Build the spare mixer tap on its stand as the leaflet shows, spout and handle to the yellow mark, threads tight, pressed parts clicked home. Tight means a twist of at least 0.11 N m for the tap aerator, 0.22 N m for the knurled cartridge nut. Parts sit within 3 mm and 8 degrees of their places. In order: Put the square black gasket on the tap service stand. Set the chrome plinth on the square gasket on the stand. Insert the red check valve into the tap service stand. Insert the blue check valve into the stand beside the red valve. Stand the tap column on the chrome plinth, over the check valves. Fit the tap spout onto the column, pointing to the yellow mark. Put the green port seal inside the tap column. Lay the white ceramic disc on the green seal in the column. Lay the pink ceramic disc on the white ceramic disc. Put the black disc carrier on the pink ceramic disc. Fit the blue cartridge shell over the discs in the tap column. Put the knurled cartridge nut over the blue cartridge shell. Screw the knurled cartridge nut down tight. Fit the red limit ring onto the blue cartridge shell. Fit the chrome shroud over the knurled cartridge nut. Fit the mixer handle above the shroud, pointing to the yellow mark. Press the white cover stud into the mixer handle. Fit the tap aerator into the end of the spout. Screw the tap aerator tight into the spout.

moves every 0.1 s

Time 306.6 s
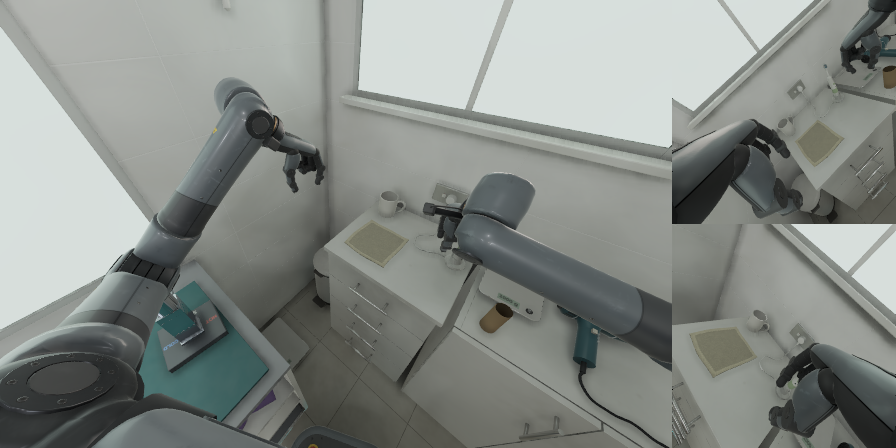C543 R565596339501600499535500594015t517525623i525568625m506544575r487540566e617567251 L479572368500600501424501435029t517485624i526422625m506456575r487459567e413581303 E515543

B538497425
B535497432
B532498438
B527498448
B521499461
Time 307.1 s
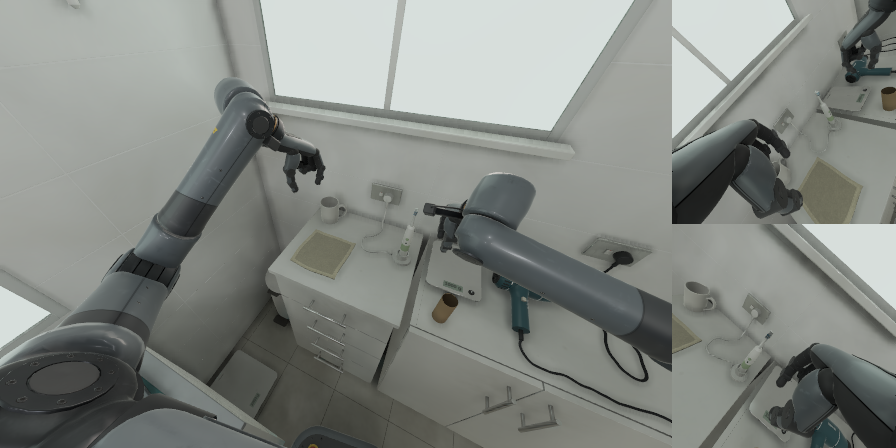C543 R564596339500600499535501594015t517525623i525568625m506544575r487540566e617567250 L479572368500600500424500435029t517485624i526422625m506456575r487459567e413581302 E515543

L497499497 B514499474
R497498499 B507499489
L496499498
hold
hold
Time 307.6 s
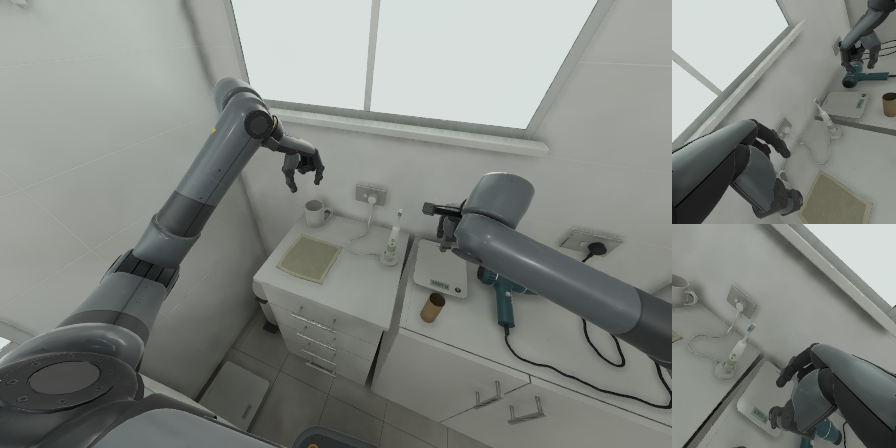C543 R564595339500600499535500594015t517525623i525568625m506544575r487540566e617567251 L478572368500600501424501435029t517485624i526422625m506456575r487459567e413581303 E515543

hold
R501501501
hold
hold
hold
